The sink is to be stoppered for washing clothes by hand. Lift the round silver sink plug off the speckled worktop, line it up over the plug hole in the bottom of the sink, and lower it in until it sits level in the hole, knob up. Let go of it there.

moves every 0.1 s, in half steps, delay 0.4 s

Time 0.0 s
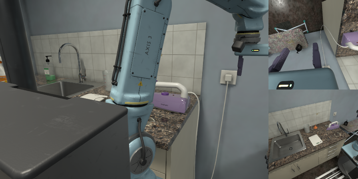C516 R588529386500600500414500551072e515464354

hold
R498500507500498500500
R493498522500492500500
R490498538500486500500
R489500551500482500496
R485498565500478500500
R480496581500472500497
R477496589500468500500
R474500588500468500500
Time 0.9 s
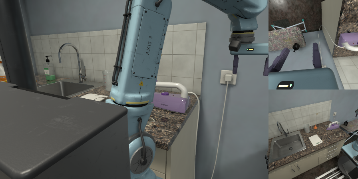C516 R586529392500600500410500544068e515464355

R475500583500470500500
R477498583500468500496
R478496587502468499500
R475496590502470499497
R476496592500468500500
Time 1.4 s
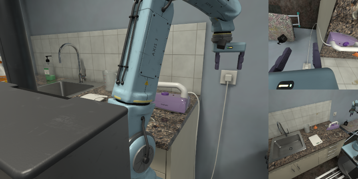C516 R581528414500600500402500518066e518466362

R479496590500468500500
R478500587501468502500
R474504582500468500496
R471508585500470500500
R470510587502470499497
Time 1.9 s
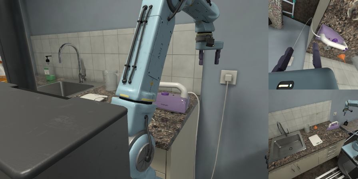C516 R574527439500600500401500488059e523470374

R472514587502468499500
R472520582500468500500
R470526583500468500500
R468530584500470500496
R465536579501470502500
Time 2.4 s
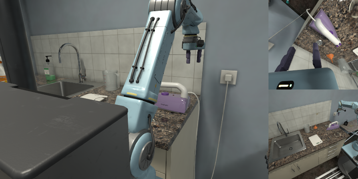C516 R567529462500600500409500459053e527478389

R464544572501468502500
R465556563502468499500
R465568555502468499497
R470568541500472500500
R479564529500476500500
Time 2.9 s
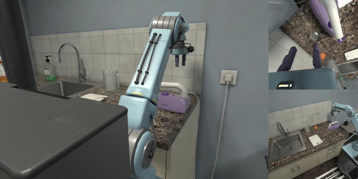C516 R559537484500600500425500434049e529492407

R485550516500482500500
R489536506502486499500
R494520500502492499500
hold
R500500500500500500503
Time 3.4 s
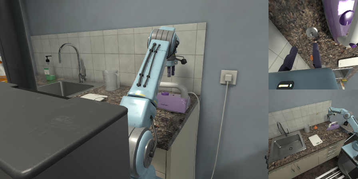C516 R551554496500600500445500417046e528503417

R500500500500500500503
R500500500500500500496
hold
hold
hold
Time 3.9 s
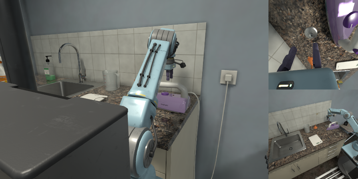C516 R550558496500600500449500414049e528503417

R498506505
R495514508500500500497
R489524510
R487532511500500500497
R488544513
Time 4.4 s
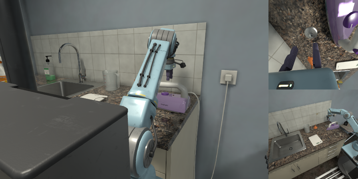C516 R550558496500600500449501414045e528503417

R490552512500500500497
R493548509
R496542506
R496532501
R496520499
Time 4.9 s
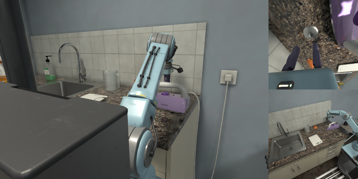C516 R547565499500600500449500414040e527506420

R498508501
R500504500
hold
hold
R500508500
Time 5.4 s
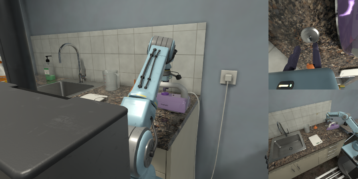C516 R546575500500600500449500414037e528509422

R500518500
R500528500
R499534498
R497532499
R497528499
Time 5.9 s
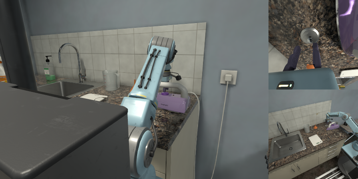C516 R546577500500600500449500414037e528509422

R498520501
R501514502
hold
R500502500
R500500500500500500463
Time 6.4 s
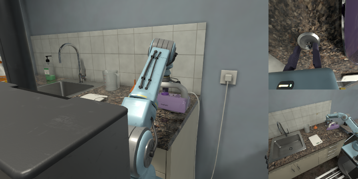C516 R545585500500600500449500414037e529511423

hold
hold
hold
hold
hold
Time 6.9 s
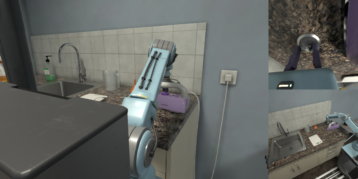C516 R545586500500600500449500414028e529512424

hold
hold
R498490501
R498476501
R498458501
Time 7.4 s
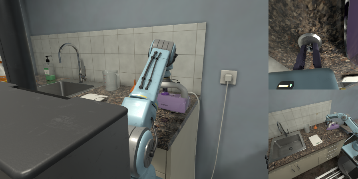C516 R545586500500600500449500414019e529512424

R501442502
R500426500
R497418499
R496412499
R493414498
R492412496
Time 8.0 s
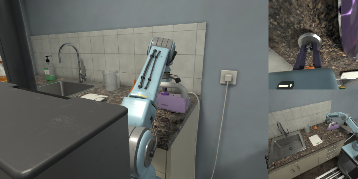C516 R545578501500600500449501414019e528509422

R489410493
R486410484
R482418474
R475432460
R464450447
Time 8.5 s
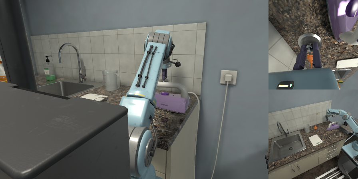C516 R544554500500600501449501414019e524505421

R455466435
R451480428
R449494429
R447502430
R448508427
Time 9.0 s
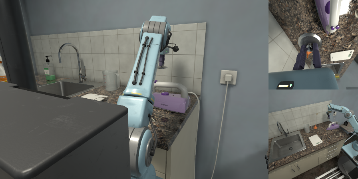C516 R537534491500600500449501414019e519493412

R452510426
R460508436
R468504448
R476504464
R482506474
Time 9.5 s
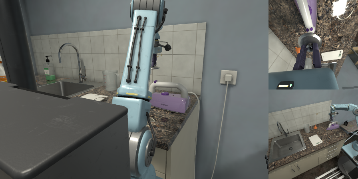C516 R523533472500600500449501414019e512475391

R490504489
R497502497
hold
R500500500
hold
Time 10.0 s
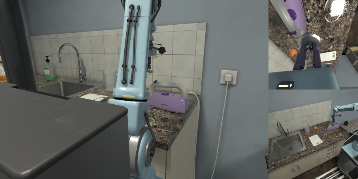C516 R515535459500600500449501414019e507469379

B500503500
B500508500
B500514500
B500520500
B500525500
B500531500
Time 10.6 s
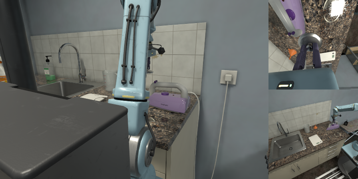C516 R515535459500600500449500414019e507469379

B500536500
B500540500
B500545500
B500550500
B500553500
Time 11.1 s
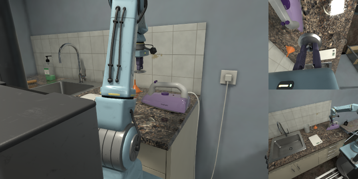C516 R504535465500600500449500414019e496469385

B500558500
B500561500
B500563500
B500565500
B500568500
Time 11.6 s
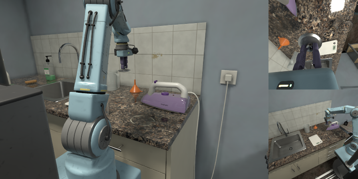C516 R483535477500600500449500414019e475469398

B500570500
B500570500
B500571500
B500572500
B500571500
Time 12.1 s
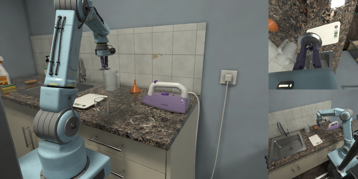C516 R452535495500600500449500414019e444469415

B500570499
B500569499
B500567500
B500564500
B500561500
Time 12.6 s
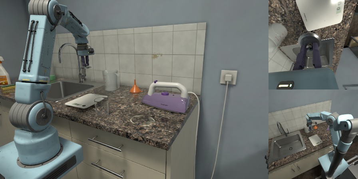C516 R419535515500600500449500414019e411469435

B500560500
B500557500
B500552500
B500548500
B500544500
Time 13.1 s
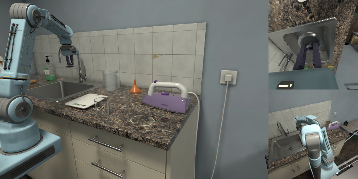C516 R390535532500600500449500414019e380469453

B500539500
B500534500
B500529500
B500524500
B500518500
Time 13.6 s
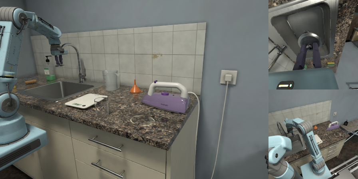C516 R365535547500600500449500414019e356469468

B500512500
B500506500
hold
hold
hold
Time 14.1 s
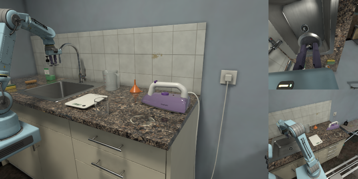C516 R351535555500600500449500414019e343469475

hold
R500512500
R499524498
R499540498
R499552498
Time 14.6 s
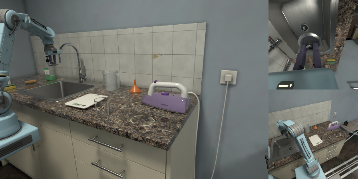C516 R349535556500600500449500414019e342469476

R498568501
R497576503
R497582503
R497584503
R495582504
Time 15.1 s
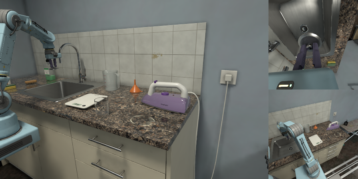C516 R349543556500600500449500414019e342469478

R491582505
R488582507
R486580507
R486582507
R487582511
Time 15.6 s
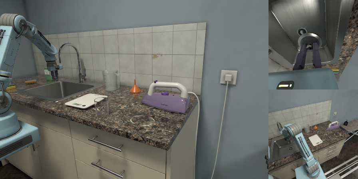C516 R348566557500600500449500414019e345474486

R487580511
R487578511
R486578514
R483576519
R485564518
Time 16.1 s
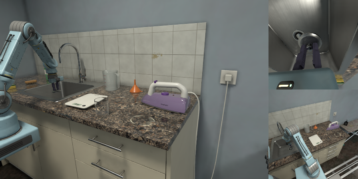C516 R345588559500600500449500414019e346482499

R488556515
R490542514
R492526513
R495512508
hold
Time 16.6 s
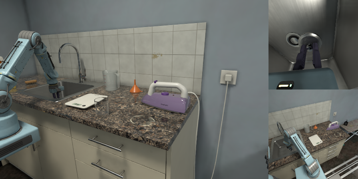C516 R341609563500600500449500414019e345494513

hold
hold
hold
R505502507
R508504516
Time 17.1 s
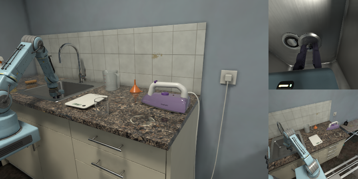C516 R339615566500600500449500414019e344499517

R511506526
R512506534
R515506541
R516510545
R516512551
R515512552
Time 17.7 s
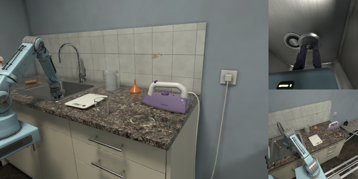C516 R340616568500600500449500414019e345501519

R512510547
R511510536
R507512525
R503512514
R502508506
